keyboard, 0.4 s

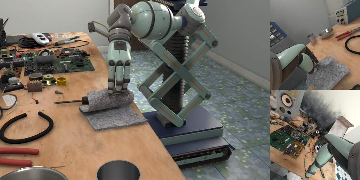R -217 126 1420, 0 100 0, -95 0 -30, 96, tips 15 -12 123, 21 106 124, 4 106 125, -13 107 122. L -53 318 719, -6 98 -17, -16 16 97, 5, tips 16 -36 124, 22 -56 127, 4 -55 125, -12 -48 122. Camera 404, 1 41 91, 100 -2 0

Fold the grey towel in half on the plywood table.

L> f16 s18 x5
